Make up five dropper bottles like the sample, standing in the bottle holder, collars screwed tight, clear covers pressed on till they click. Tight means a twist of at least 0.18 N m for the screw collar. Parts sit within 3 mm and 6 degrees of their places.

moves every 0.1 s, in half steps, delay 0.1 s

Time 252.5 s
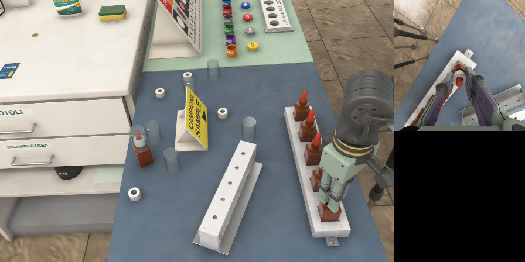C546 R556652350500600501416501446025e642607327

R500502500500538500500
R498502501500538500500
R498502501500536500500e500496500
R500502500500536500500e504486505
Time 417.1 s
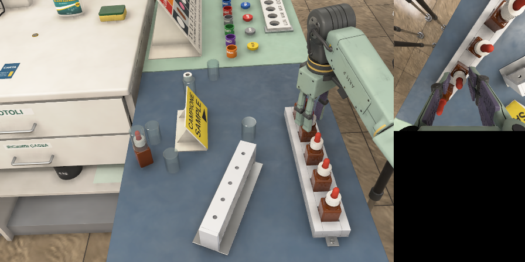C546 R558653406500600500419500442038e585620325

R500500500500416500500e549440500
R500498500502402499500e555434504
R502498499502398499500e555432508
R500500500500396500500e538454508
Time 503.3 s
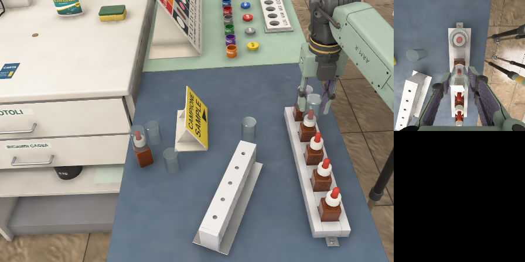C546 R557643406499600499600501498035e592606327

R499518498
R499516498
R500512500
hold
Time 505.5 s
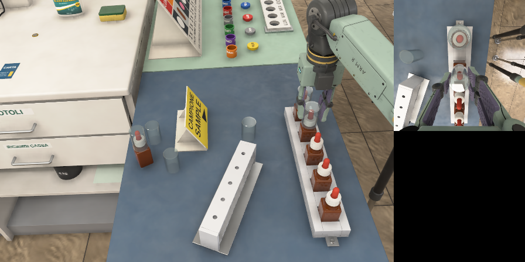C546 R557648406500600500600500499035e592610326

R501500502
hold
hold
R502500499
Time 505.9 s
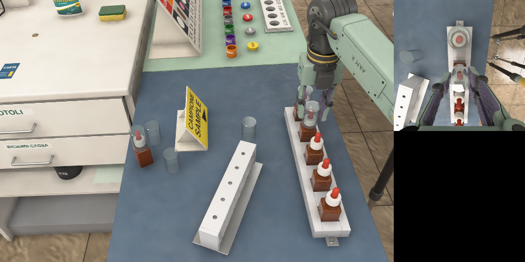C546 R557648406499600500600500498035e591609326

hold
R500502500
R499504503
R499506503
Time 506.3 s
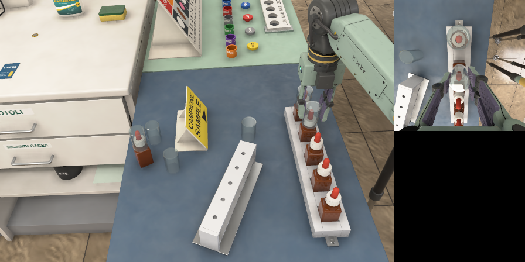C546 R557648406499600500600501498035e592609326

R500508500
hold
hold
hold
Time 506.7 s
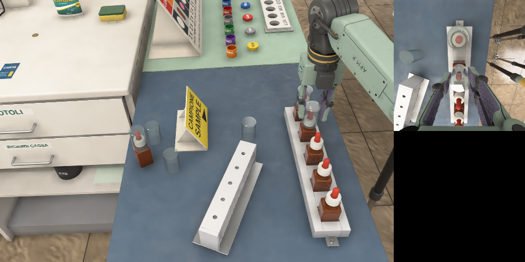C546 R557648407499600499600501499035e592609326

R501508502
R503506501
R503502501
R500500500
R498498501
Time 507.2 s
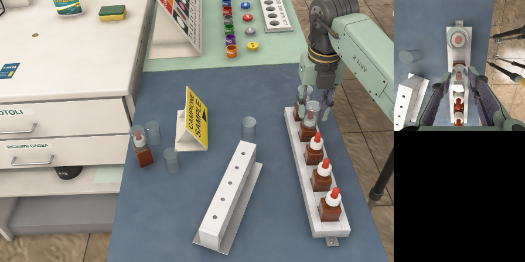C546 R558648407499600499600501498035e592609326

R498496501
R497496499
hold
hold
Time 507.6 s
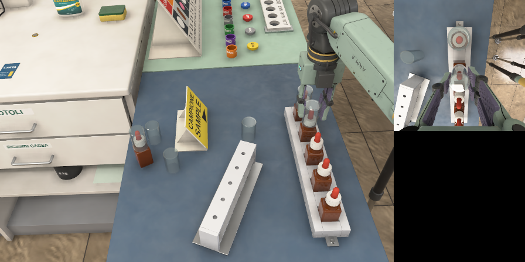C546 R557647407500600500600500498035e591609326

hold
R500502500
R499504498
R500506500
R500508500
R500510500
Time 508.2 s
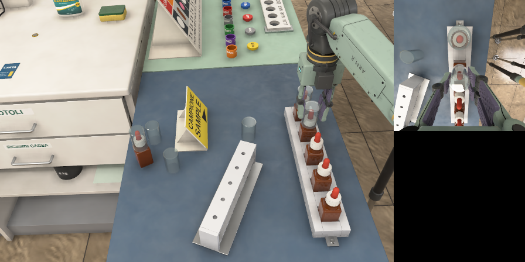C546 R557648406500600500600500498035e591609326

R500512500
R500516500
R500518500
hold
hold
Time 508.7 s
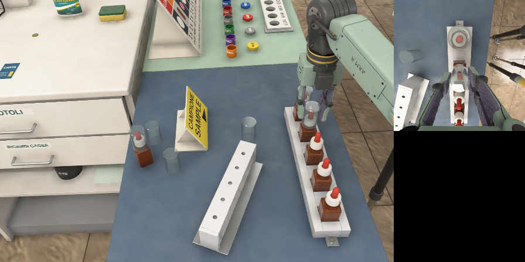C546 R557648406500600500600500499035e591610326

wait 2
R500516500
R500514500
R500512500
R500510500
hold
R502508499
R503508501
R503508501
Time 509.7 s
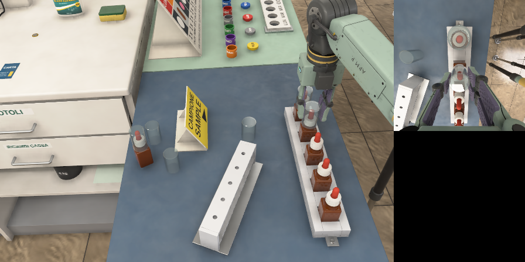C546 R557648406500600500600500499035e591610326

hold
hold
hold
R503506501
hold
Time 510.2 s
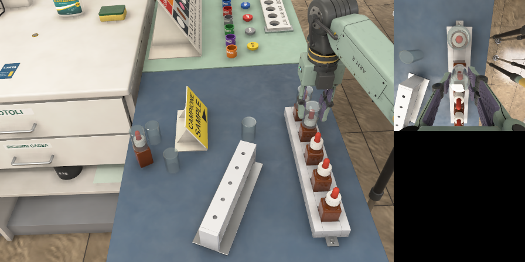C546 R557648406499600500600501499035e592610326

R503504501
hold
R502502499
R502500499
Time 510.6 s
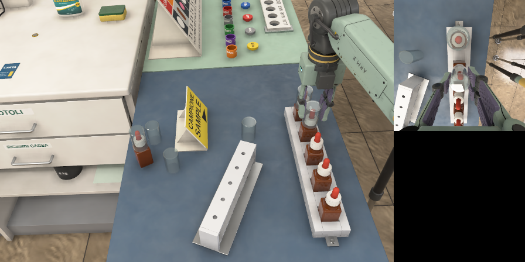C546 R558648407499600500600501499035e592610326

hold
hold
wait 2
R500502500
R498504501
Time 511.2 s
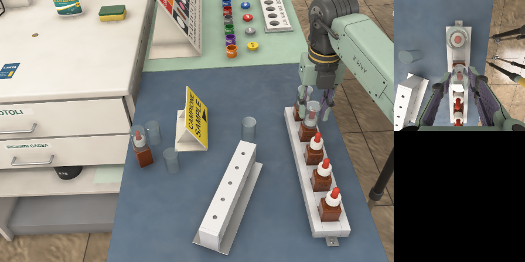C546 R558648406499600500600501498035e592610326

R498506501
R498508501
R498508501
R498506501
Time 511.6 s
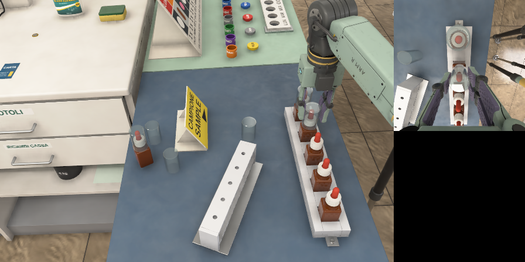C546 R558649407500600500600500498035e591610326

R497506499e504498498
R497508499
R499508498
R499510498
